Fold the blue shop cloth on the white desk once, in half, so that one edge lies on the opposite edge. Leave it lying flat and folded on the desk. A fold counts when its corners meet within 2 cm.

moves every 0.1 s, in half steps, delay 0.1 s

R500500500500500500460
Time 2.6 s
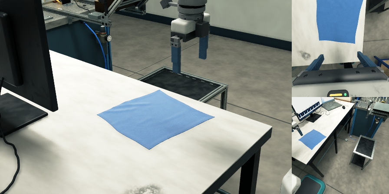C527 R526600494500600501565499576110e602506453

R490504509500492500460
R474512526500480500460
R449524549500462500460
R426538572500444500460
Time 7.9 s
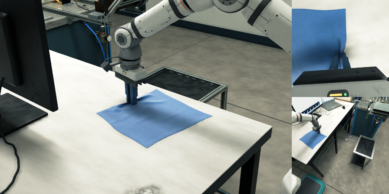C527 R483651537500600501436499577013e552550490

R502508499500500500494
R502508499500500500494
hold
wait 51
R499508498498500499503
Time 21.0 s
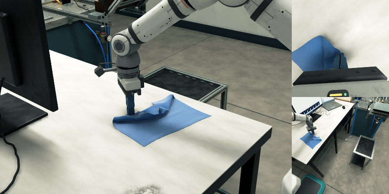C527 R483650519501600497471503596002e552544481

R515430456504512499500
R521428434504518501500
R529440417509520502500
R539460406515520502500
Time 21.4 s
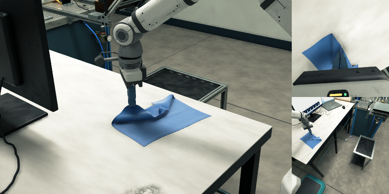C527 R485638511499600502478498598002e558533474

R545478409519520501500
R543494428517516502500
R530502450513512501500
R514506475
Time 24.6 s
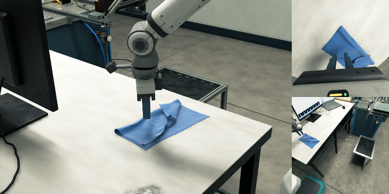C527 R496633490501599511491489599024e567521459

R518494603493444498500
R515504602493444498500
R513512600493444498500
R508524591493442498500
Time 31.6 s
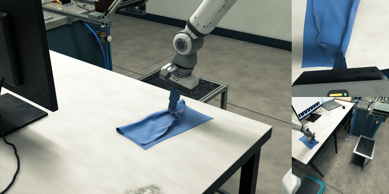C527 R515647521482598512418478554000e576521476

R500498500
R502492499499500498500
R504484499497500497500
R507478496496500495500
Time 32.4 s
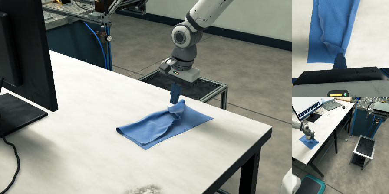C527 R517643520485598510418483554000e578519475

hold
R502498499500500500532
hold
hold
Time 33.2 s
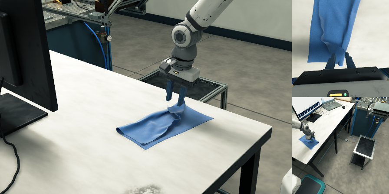C527 R517643520486599509418483554032e578519475

hold
hold
R500500500
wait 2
R492500502495486491494
R485502506489474482500
R479508508488470478500
R481512507490474480500
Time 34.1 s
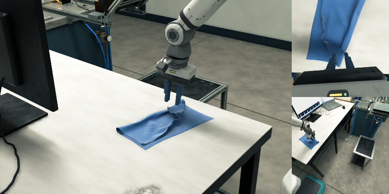C527 R515643521493600504411492545026e576521477

R490508503494484487500
R496504501
hold
hold
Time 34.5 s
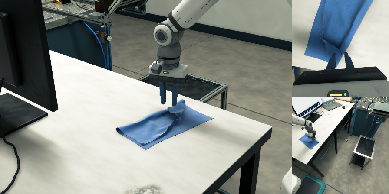C527 R513645522501600500407501536026e570526480

R500500500501476502491
R502504499501454502500
R502508499501444502500
R501514498500448500500
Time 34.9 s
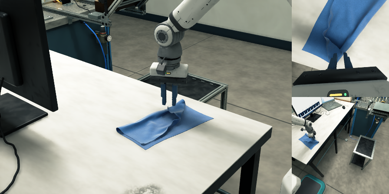C527 R513645521500600500401500516017e571526480

R499518498500466500500
R500518500500486500500
R500514500
R500510500500500500493
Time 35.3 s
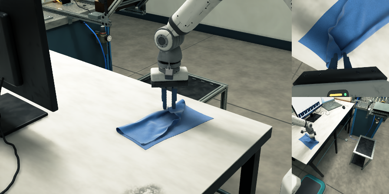C527 R513648521500600500400500496017e569527480

hold
R498502501500500500491
R498500501500500500492
R496500499500500500495
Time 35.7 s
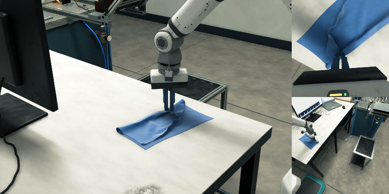C527 R513650521500600500400500496006e569528481

hold
hold
hold
R502496499
R502490499
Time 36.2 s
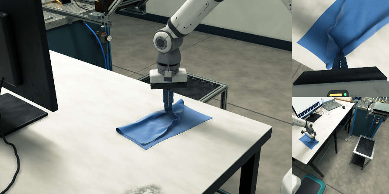C527 R512650521500600500400500496002e568528481

R504482501
R506476500
R510474499
R508482500
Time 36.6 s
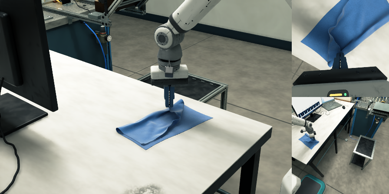C527 R513646521500600500400500496002e570526480

hold
hold
hold
R500498500
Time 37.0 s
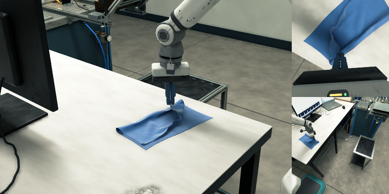C527 R514644521500600500400500496002e571525479

R502494499500502500500
R505478496500508500500
R512458491500514500500
R526438480501524502500
R538432473501534504500
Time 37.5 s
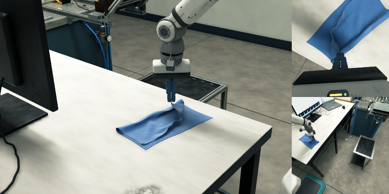C527 R515640521500600500400500501002e574523478

R554438469500540506500
R561454467500540508500
R559476471502534508500
R548492477502528508500
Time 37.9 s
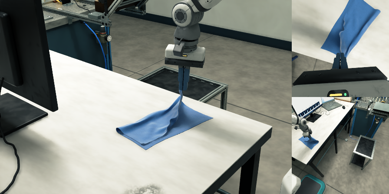C527 R525628515495600501404495527002e587513469

R532502487502518506500
R519502493501512504500
R509502495
hold
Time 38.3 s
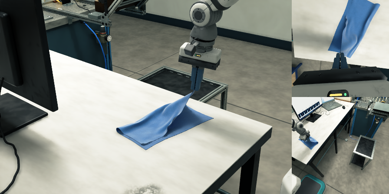C527 R533627511491599504409490541002e594510464

R500500500
hold
hold
R510512497503504503500
R521528494504508505500
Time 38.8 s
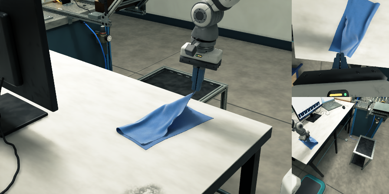C527 R533627511490599504410490541002e595509464

R533546491504514507500
R539558489504516507500
R537566492504516507500
R532564495504514507500
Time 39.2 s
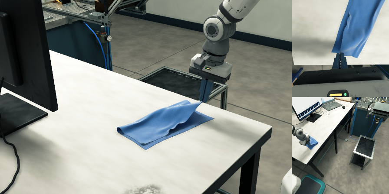C527 R540637509486599508415484549002e595509465

R523554500504508507500
R515540502504504505500
R507524502
R502512501
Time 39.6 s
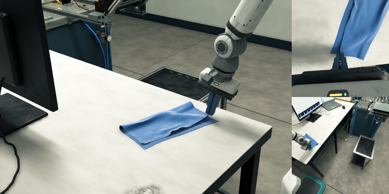C527 R544648509482598511418479553002e592512469

hold
hold
hold
R492484502499500498500
R483468507499498496500
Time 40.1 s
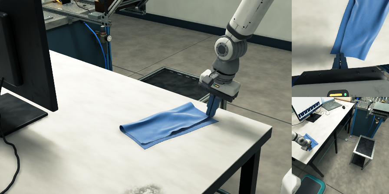C527 R544649509482598511418479553002e591512470

R474448511496498493500
R469438515496500493500
R470432510496500493500
R477434500494500493500
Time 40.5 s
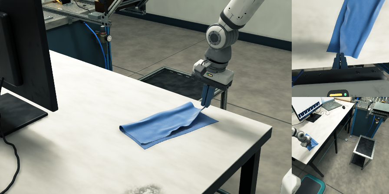C527 R539639511486599509417483553002e593510467

R487444491494500493500
R496460486496500495500
R499478488
R500490492
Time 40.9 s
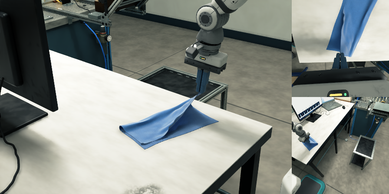C527 R536628510491599506416489553002e597509463

hold
hold
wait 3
R500494494498502499500
R500488485
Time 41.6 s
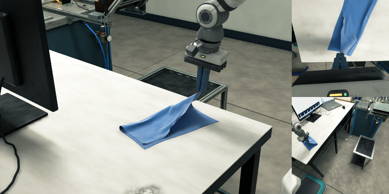C527 R536627509491599506416489553002e597508462

R502486477
R501488473
R500490479
R501494487
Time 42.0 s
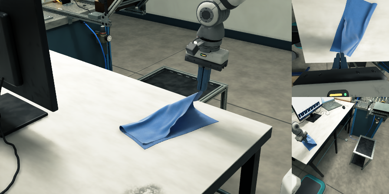C527 R536624505492599506417490554002e599507459

hold
R501500498
hold
hold
R499504511
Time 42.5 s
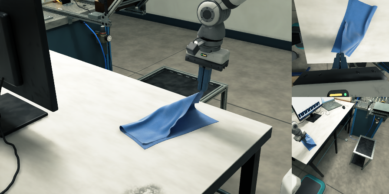C527 R536624504492600505417490554002e600507458

R496512522501500502500
R496522532
R501532533503500503500
R509540525504500505500
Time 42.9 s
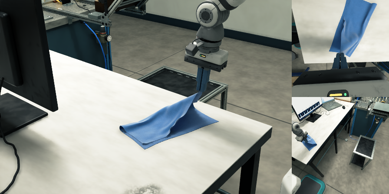C527 R536626507491599505417490554002e598508461

R513546511505500505500
R520548499505500505500
R524548489506500507500
R526548482504500507500
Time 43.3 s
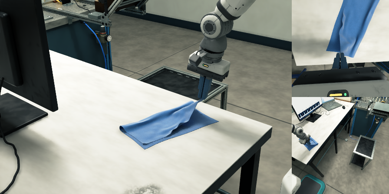C527 R538635510488599508417485554002e595509465

R523546479504500505500
R519542480503502503500
R518534483503502503500
R515524486
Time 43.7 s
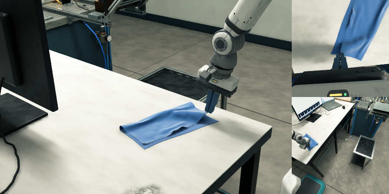C527 R543645507484598511418481553002e593511467

R509516489
hold
hold
R500500500
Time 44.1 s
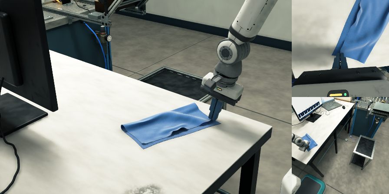C527 R545649504483598512418479554002e591511467

hold
R500500500500500500510
R500500500500500500507
hold
hold
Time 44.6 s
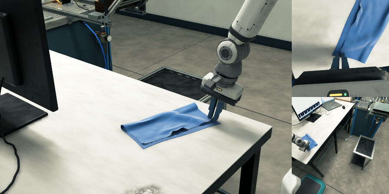C527 R545649504483598512418479554011e591511468

R502500499
R507502494500498500500
R511504487
R514502482
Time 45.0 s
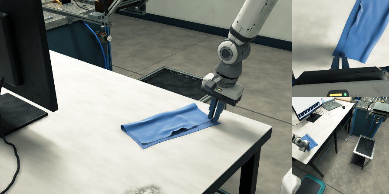C527 R545649504483598511418479553007e591511468

R516498481498500501523
R512486482498504499500
R506470486496508495540
R489444489493512491540
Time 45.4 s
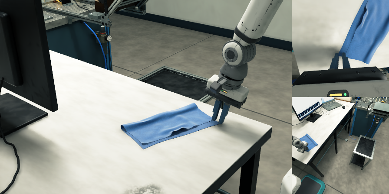C527 R548649500483598511418480554016e594510465

R471420493491514488540
R450400493491518488540
R437392490489522489540
R432398487489526489540
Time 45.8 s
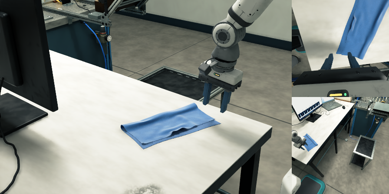C527 R543633498491599507423489563052e600507458

R435414489489526491540
R450440491492518492540
R469464492495512495500
R486486495
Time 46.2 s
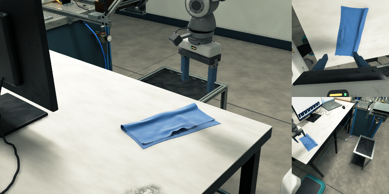C527 R531615496499600501434498575088e599507456

R496496499498502501500
hold
hold
R491526496500504500460
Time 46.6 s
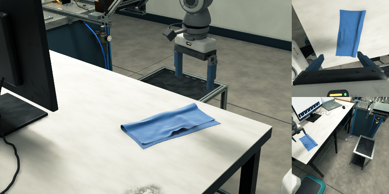C527 R529613496500600500436500577110e598507456

R479554491500508500460
R472584487499514498460
R470598488499516498460
R476602488500516500460
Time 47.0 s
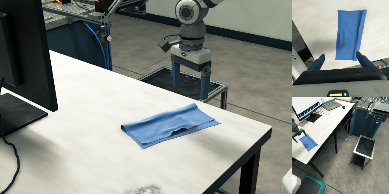C527 R525623494500600500440500580098e591509459

R481594491501516502460
R490580494501514502460
R495566497500512500460
R498548499500508500460
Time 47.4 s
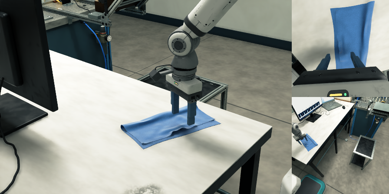C527 R521643492500600500450500586062e578516464

R500532500500504500500
R502516499
hold
hold
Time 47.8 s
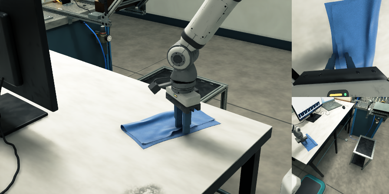C527 R521650492500600500453501588026e573519466

hold
R500498500500500500492
R499498502500502500500
R497498505500502500487
R496500507
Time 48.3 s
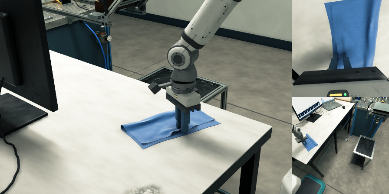C527 R521650492500600500453500588014e573519466

R496500507500500500495
R498500507
R499500504
R499500502
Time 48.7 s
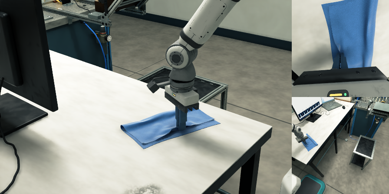C527 R520650494500600500454500589002e573520467

hold
hold
R500496500502500501500
R499486502505500503500
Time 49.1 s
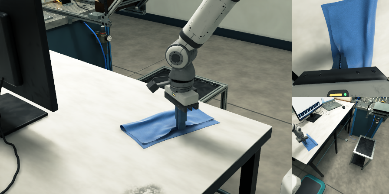C527 R520650494500600500454500589002e573520467

R499474502507500504500
R499462502510500506500
R499456498512500505500
R502462491512500507500
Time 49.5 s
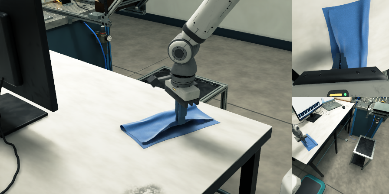C527 R520644494497600506454494589002e576517465

R505472486512500505500
R506484484507500504500
R506492484
hold
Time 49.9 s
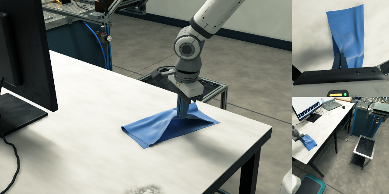C527 R520639492493599512454486588002e582513460

hold
hold
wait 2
R501510498502500499500
R501522496504500501500
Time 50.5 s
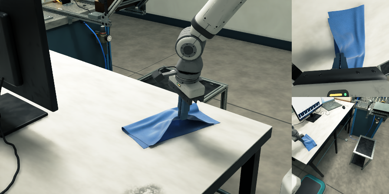C527 R521639491493599512454486588002e583513459

R501534496507500502500
R501538498507500504500
R501534498507498504500
R501526498
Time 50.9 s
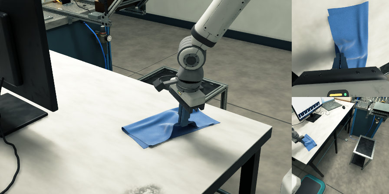C527 R521645490492598516455482587002e579514459

R501518498502500501500
hold
R501502502
hold
